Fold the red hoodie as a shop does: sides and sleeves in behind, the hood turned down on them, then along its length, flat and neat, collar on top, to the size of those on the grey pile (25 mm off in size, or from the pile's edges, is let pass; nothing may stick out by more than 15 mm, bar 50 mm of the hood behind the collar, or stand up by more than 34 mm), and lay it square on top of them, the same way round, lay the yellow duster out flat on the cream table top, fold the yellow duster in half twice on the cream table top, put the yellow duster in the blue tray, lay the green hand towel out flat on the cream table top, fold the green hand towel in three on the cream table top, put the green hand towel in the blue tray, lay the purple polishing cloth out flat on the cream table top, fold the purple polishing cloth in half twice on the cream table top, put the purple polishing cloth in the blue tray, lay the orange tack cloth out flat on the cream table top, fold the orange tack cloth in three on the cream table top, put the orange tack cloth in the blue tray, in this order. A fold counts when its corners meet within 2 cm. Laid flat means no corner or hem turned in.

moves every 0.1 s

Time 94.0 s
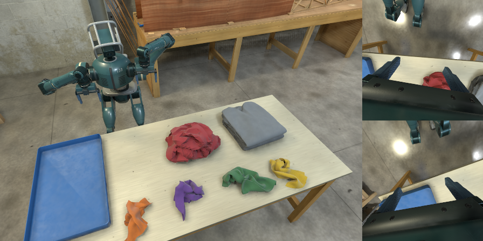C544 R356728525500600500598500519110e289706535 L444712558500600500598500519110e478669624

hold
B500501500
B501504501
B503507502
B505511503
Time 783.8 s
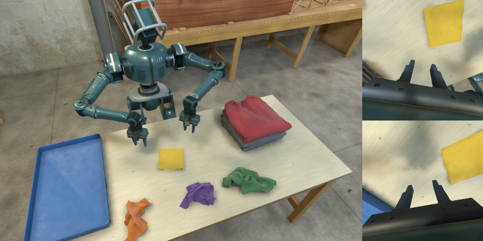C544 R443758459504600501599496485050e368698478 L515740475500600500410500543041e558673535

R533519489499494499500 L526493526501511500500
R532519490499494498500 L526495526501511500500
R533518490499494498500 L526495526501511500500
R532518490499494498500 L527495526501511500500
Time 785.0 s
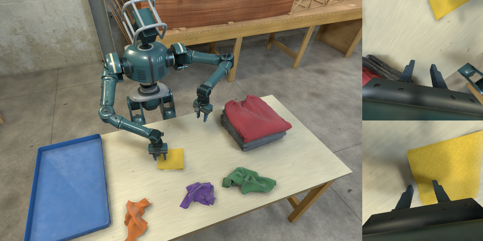C544 R469784452507600500600493500050e397711478 L533736493501600501425500566041e573672557

hold
R500501500
R500502500
R500503500
R500503500
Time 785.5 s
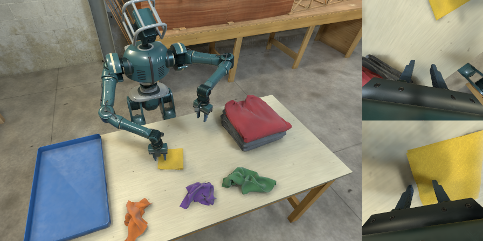C544 R469784452507600500600493500050e397711478 L533736493501600501425500566041e573672557

R500504500
hold
hold
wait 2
R500503500
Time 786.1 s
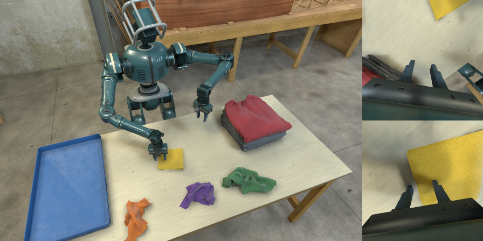C544 R469784452506600500600494500050e398711478 L533736493501600501425500566041e573672557

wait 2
R501503500500500499495
R502503500
R505503500500500498493
R506503500
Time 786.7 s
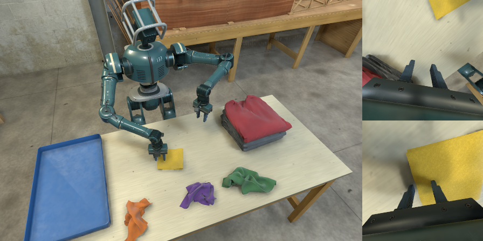C544 R469784452506600500600494499041e398711478 L533736493501600501425500566041e573672557

R506502500500500498494
R507502500
R506502500500500498490
R506502501500500498490
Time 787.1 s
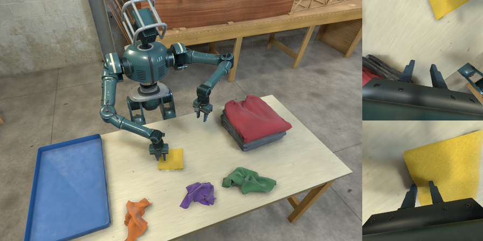C544 R471784452507600500600493499027e399711478 L533736493501600501425500566041e573672557

R505502501500500499496
R505502501
R504503500500500499490
R503503500500500499500
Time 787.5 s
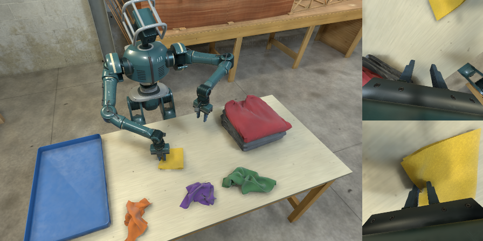C544 R473784452508600500600492499021e400711478 L533736493501600501425500566041e573672557

R503503500500500499494
R503503500
R502503500500500500494
R502503501
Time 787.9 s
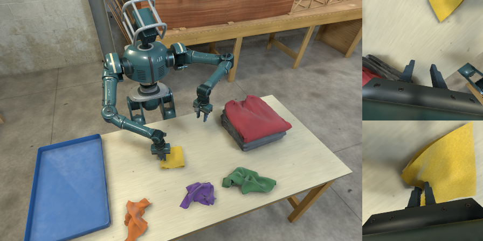C544 R474784452510600500600490500010e401711478 L533736493501600501425500566041e573672557

R502504500501500500497
R502503500
R501504500500500500500
R501504500
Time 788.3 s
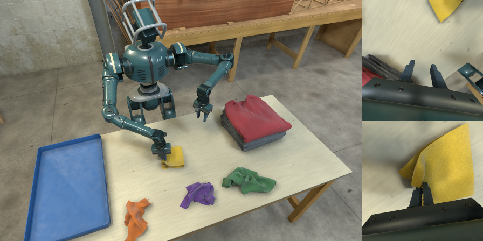C544 R475784452510599500599490500005e402711478 L533736493501600501425500566041e573672557

R501503500
hold
hold
R499503500
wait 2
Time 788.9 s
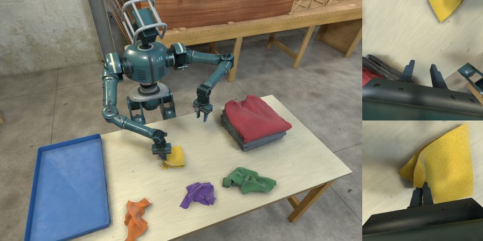C544 R476784452510599500599490500005e402711478 L533736493501600501425500566041e573672557

R501493500501500503500
R502482500501500506500
R503475500500500506495
R503476501500500506500
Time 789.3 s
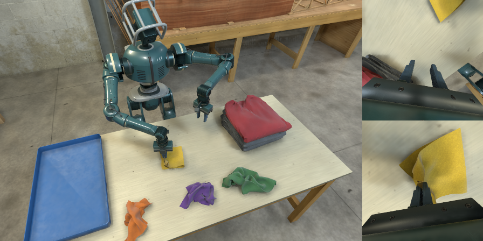C544 R476778452504600500600496500003e405707477 L534736493501600501425500566041e573672557

R502485501500500504500
hold
hold
hold
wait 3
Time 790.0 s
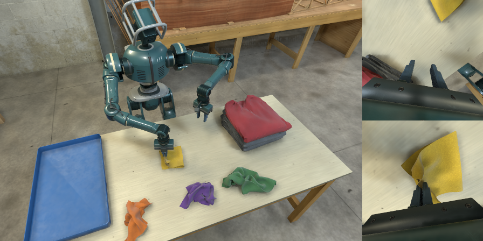C544 R477774453500600500600500500003e407705477 L533736493501600501425500566041e573672557

R501503500501498493500
R502506499502497486500
R502507498502497484500
R503506499501496484500
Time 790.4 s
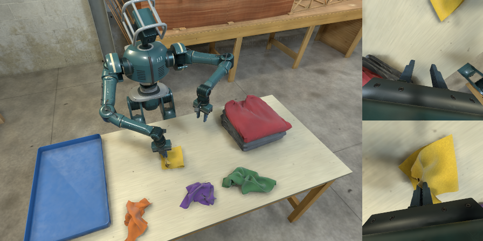C544 R478776452516599503599483503003e399708477 L533736493501600501425500566041e573672557

R503505499501496483500
R501505499501497483500
R500506499501497484500
R500506500501498485500
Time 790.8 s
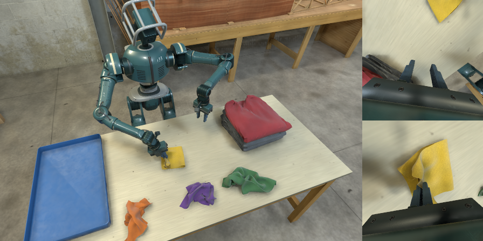C544 R478778452540591506591459508003e389714479 L533736493501600501425500566041e573672557

R500505500501498485500
R499506500500498485500
R499506500500498485500
R499505500501499486500
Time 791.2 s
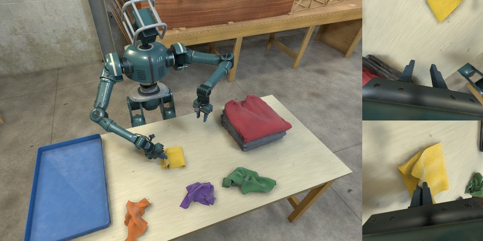C544 R478781452562578509577437510003e382720484 L533736493501600501425500566041e573672557

R499503499501499491500
hold
hold
hold
hold
